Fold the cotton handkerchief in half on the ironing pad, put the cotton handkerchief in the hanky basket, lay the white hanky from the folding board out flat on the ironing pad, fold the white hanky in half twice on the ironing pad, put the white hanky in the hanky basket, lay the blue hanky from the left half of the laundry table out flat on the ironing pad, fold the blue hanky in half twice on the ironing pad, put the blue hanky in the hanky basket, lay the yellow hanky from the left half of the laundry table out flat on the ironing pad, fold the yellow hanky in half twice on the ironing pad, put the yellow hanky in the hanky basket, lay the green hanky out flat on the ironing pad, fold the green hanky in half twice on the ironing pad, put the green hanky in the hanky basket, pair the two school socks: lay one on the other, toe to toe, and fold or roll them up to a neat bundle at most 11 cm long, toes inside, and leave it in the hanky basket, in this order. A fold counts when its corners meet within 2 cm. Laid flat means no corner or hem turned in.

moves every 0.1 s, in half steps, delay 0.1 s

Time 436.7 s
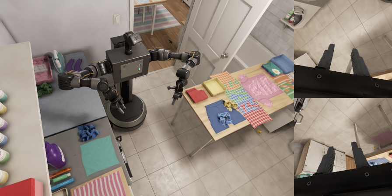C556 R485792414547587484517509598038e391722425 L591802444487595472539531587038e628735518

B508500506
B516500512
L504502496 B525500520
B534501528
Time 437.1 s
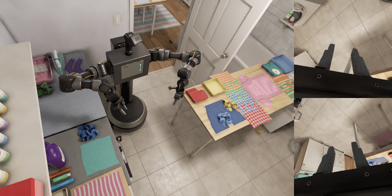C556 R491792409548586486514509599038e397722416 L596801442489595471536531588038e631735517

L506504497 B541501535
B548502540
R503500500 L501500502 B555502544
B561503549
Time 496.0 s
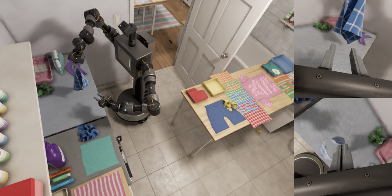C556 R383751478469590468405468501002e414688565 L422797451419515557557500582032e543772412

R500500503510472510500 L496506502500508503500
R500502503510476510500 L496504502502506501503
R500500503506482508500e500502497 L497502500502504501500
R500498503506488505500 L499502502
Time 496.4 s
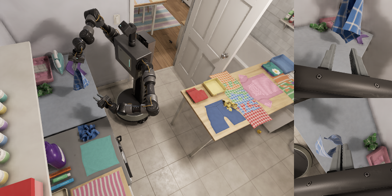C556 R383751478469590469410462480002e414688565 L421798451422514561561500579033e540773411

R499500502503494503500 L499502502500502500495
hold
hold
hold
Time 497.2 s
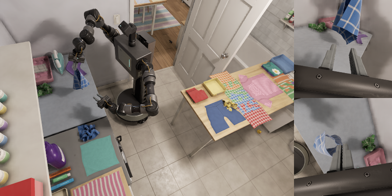C556 R383751478469590469411461476002e414689564 L421798451422514562562500578030e539773411

hold
hold
R503498500497492500500
R503498500494482501500
R501498498491474498500
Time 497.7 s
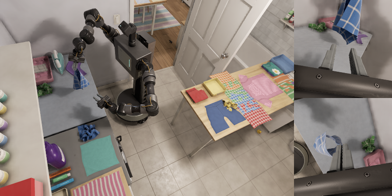C556 R384751478470589466413460472002e413688567 L421798451422514562562500578030e539773411

R503500497490468497500
R505500497488464498500
R505500497488464498500
R505500497488466498500
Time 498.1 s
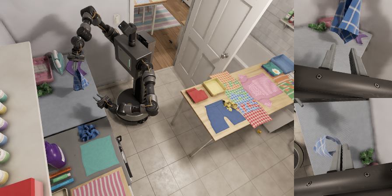C556 R384751478479587455420459457002e406689573 L421798451422514561562500578030e539773411

R505500497488466498500
R507500498488464498500
R506500499488464498500
R506498499488466498500
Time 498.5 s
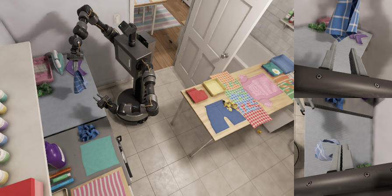C556 R386751477494582444434455440002e395692581 L421798451422514561562500578030e539773411

R506500499488466498500
R507500498490468500500
R506498499490470500500
R504498501493478499500
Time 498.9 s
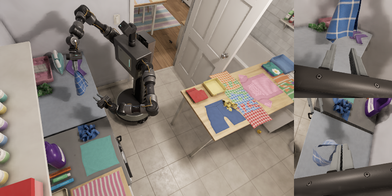C556 R387751476506579438447450431002e390695585 L421798451422514561562500578030e539773411

R503500500496484499500
hold
R500500500
hold
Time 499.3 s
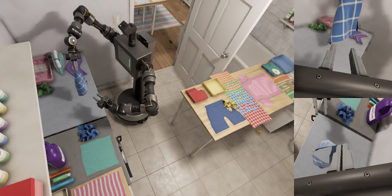C556 R387751476513577437453449428002e386698586 L421798451422514561562500578030e539773411

hold
hold
hold
hold
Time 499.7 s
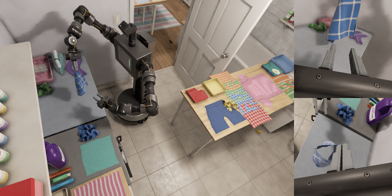C556 R387751477513577437453449428002e386698586 L421798451422514561562500578030e539773411

hold
hold
hold
hold
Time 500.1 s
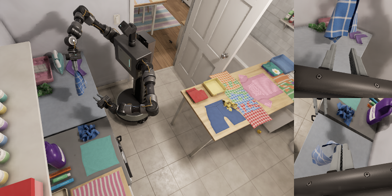C556 R387751476513577437453449428002e386698586 L421798451422514561562500578030e539773411

hold
hold
hold
hold
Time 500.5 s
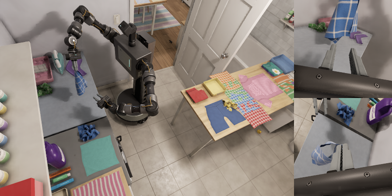C556 R387751476513577437453449428002e386698586 L421798451422514561562500578030e539773411

hold
hold
hold
hold
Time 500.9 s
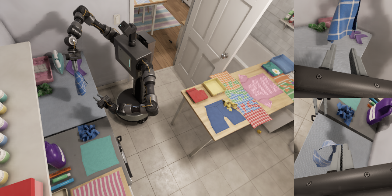C556 R387751476513577437453449428002e386698586 L421798451422514561562500578030e539773411

hold
hold
hold
hold
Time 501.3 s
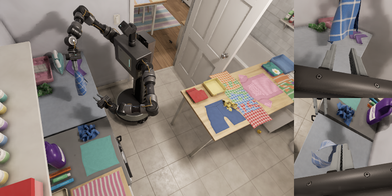C556 R387751476513577437453449428002e386698586 L421798451422514561562500578030e539773411

hold
hold
hold
hold
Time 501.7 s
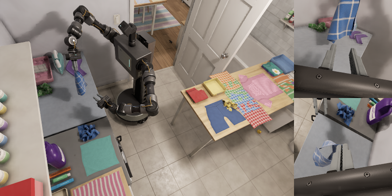C556 R387751476513577437453449428002e386698586 L421798451422514561562500578030e539773411

hold
hold
hold
hold
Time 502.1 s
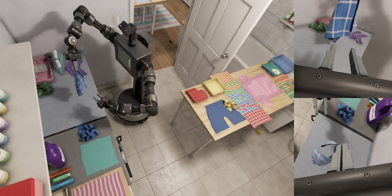C556 R387751476513577437453449428002e386698586 L421798451422514561562500578030e539773411

hold
hold
hold
hold
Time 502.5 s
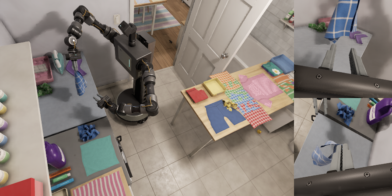C556 R387751476513577437453449428002e386698586 L421798451422514561562500578030e539773411

hold
hold
hold
hold
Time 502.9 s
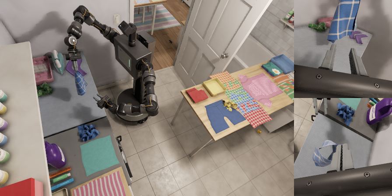C556 R387751476513577437453449428002e386698586 L421798451422514561562500578030e539773411

hold
hold
hold
hold
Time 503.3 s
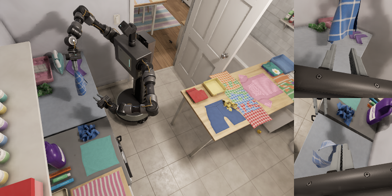C556 R387751476513577437453449428002e386698586 L421798451422514561562500578030e539773411

hold
hold
hold
hold
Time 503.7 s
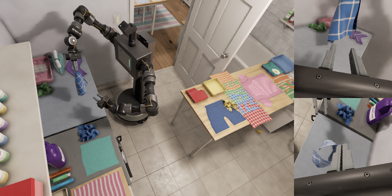C556 R387751476513577437453449428002e386698586 L421798451422514561562500578030e539773411

hold
hold
hold
hold
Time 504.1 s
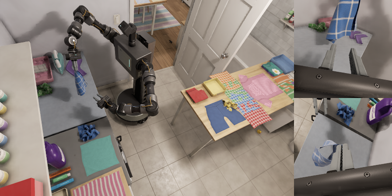C556 R387751476513577437453449428002e386698586 L421798451422514561562500578030e539773411

hold
hold
hold
hold
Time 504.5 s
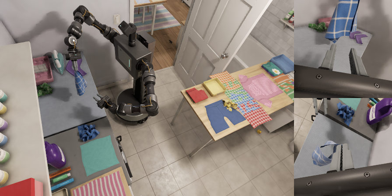C556 R387751476513577437453449428002e386698586 L421798451422514561562500578030e539773411

hold
L490500510500506500500
L478500521502514501496
L466498532503522503500
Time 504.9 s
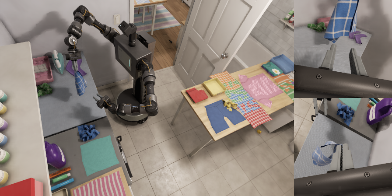C556 R387751476513577437453449428002e386698586 L420798452424514564564500577030e538773411

L460500537503526503500
L457500543503528503500
L456500544505528504500
L457500547505528504500
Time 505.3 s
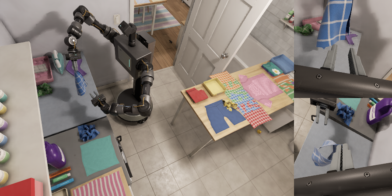C556 R387751476513577437453449428002e386698586 L411798461439510579579499561026e520776411

L458502548503526503500
L462504547502520501500
L469504544502514501494
L478504534502508501500
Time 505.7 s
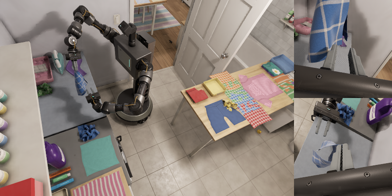C556 R387751476513577437453449428002e386698586 L403799471452507587587500549026e505778414

L487502523502506501500
L493502512
hold
hold
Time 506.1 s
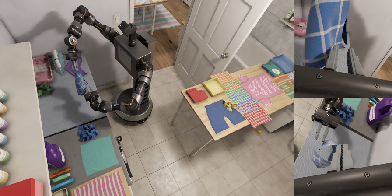C556 R387751476513577437453449428002e386698586 L401800474454507589589500546020e502779416

hold
hold
hold
hold
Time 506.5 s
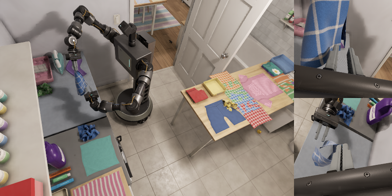C556 R387751476513577437453449428002e386698586 L401799474454507588589500546020e502779416

hold
hold
hold
hold
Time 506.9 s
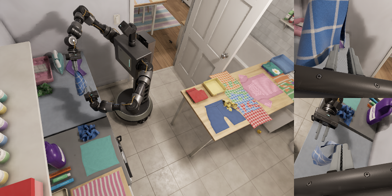C556 R387751476513577437453449428002e386698586 L401799474454507588589500546020e502779416

hold
L498500506
L494500513
L491502521e487492503
L490502525e483496505
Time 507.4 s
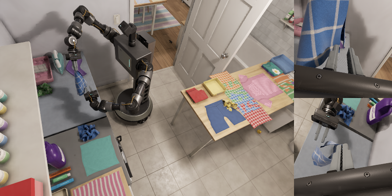C556 R387751476513577437453449428002e386698586 L400800476454507588589500546020e500779416

L490502525
L490502522500500500495
L492504516
L496502512
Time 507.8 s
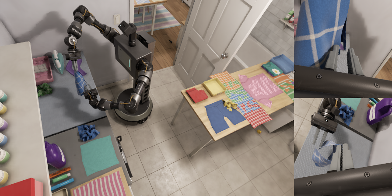C556 R387751477513577437453449428002e386697586 L398800480454507589589500546020e498779417

L498500506
hold
hold
L500500500500500500495
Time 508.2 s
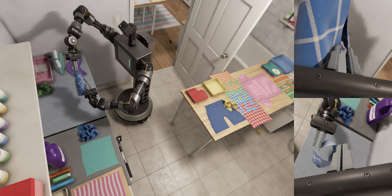C556 R387751476513577437453449428002e386697586 L397800482454507588589500546015e497780417

hold
L500500500500500500497
hold
L502500501500500500497
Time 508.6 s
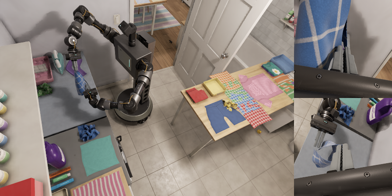C556 R387751476513577437453449428002e386697586 L397800482454507588589500546004e497780417

hold
hold
hold
hold
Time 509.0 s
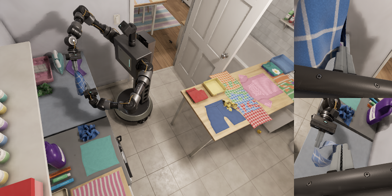C556 R387751476513577437453449428002e386697586 L397800482454507588589500546000e497780417

hold
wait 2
L503498493
L507498488500500500520
L513498484
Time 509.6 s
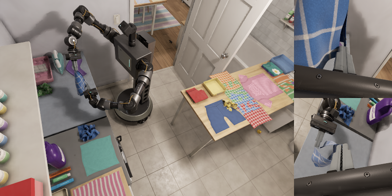C556 R387751477513577437453449428002e386697586 L398800481454507589589500546000e497780417

L513498487
L509498492
hold
hold
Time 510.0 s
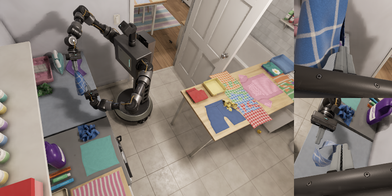C556 R387751476513577437453449428002e386697586 L400800478454507588589500546000e500779416

hold
hold
hold
hold
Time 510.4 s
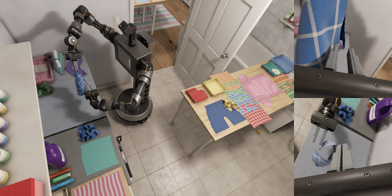C556 R387751476513577437453449428002e386697586 L400800478454507588589500546020e500779416

hold
hold
hold
hold
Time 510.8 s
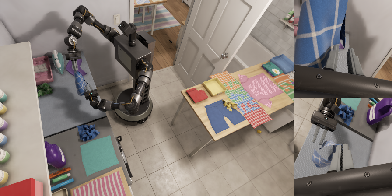C556 R387751476513577437453449428002e386697586 L400800478454507588589500546020e500779416

hold
hold
hold
hold
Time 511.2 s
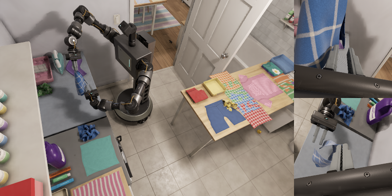C556 R387751476513577437453449428002e386697586 L400800478454507588589500546020e500779416

hold
hold
hold
hold
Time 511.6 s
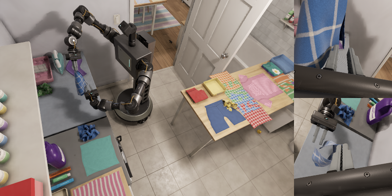C556 R387751476513577437453449428002e386697586 L400800478454507588589500546020e500779416

hold
hold
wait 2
L498500506
L494502513
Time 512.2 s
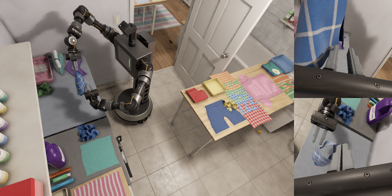C556 R387751476513577437453449428002e386697586 L400800478454507588589500546020e500779416

L491502524
L490502528
L490502528
L490502525
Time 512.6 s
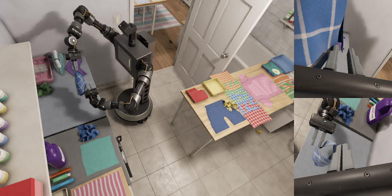C556 R387751476513577437453449428002e386697586 L398800483454507589589500546020e498780417

L494502521
L496502515
hold
hold
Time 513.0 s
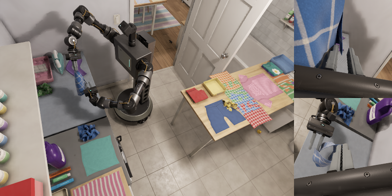C556 R387751476513577437453449428002e386697586 L397801487454507588589500546020e496781418

hold
hold
hold
hold
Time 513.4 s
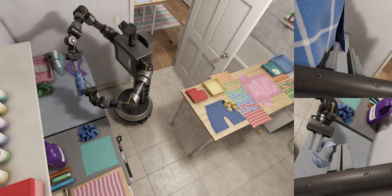C556 R387751476513577437453449428002e386697586 L397801487454507588589500546020e495781418

hold
hold
hold
hold
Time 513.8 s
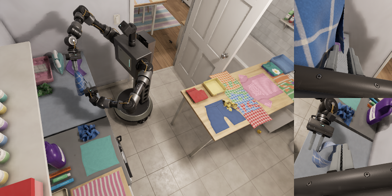C556 R387751476513577437453449428002e386697586 L397801487454507588589500546020e495781418

hold
hold
hold
hold
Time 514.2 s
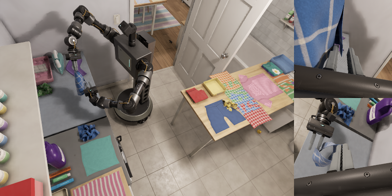C556 R387751476513577437453449428002e386697586 L397801487454507588589500546020e495781418

hold
hold
hold
hold
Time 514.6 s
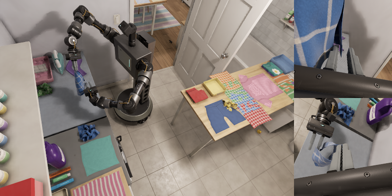C556 R387751476513577437453449428002e386697586 L397801487454507588589500546020e495781418

hold
hold
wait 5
L499500502
L497500503499500502495
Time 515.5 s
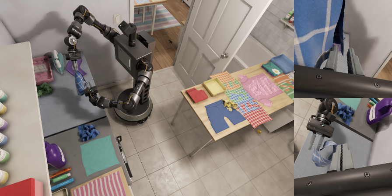C556 R387751476513577437453449428002e386697586 L397801487454507588589500546020e495781418

hold
L499498502500500500495
L499498502500500500495
hold
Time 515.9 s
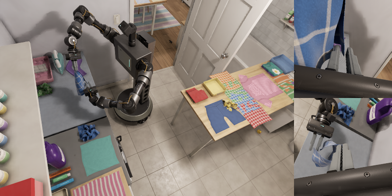C556 R387751476513577437453449428002e386697586 L396801487454507588589500546015e495781418

L500500500500500500497
hold
L500500500500500500497
hold
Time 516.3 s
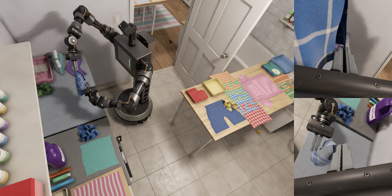C556 R387751476513577437453449428002e386697586 L396801487454507588589500546002e495781418

hold
hold
hold
L500500500500500500504
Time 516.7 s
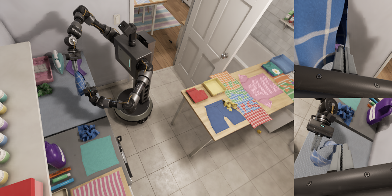C556 R387751476513577437453449428002e386697586 L396801487454507588589500546002e495781418

hold
hold
hold
R499500502501508496500 L502498494497498497500
R496500505502516494500 L504494488494498498500
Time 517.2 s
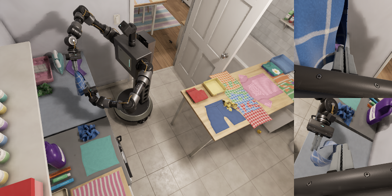C556 R387751476513577437453449428002e386697586 L396801487454507588589500546002e495781418

R495502509503526490500 L507490482491498498500
R494502511504532488500 L506490479488498498500
R491502514506536487500 L506490477487496497500
R490502512507538485500e513488503 L506490477485496496500
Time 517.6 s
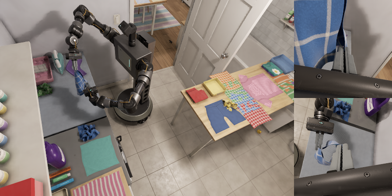C556 R386751478506578437436455438002e387697587 L397799483452514587588502548002e497777417

R491502511505538484500 L508488478487496497500
R493502512506536487500 L508488478487498497500
R493502512506536487500 L506490477487498497500e509462495
R491502511506536487500 L506488477487498497500e509460495
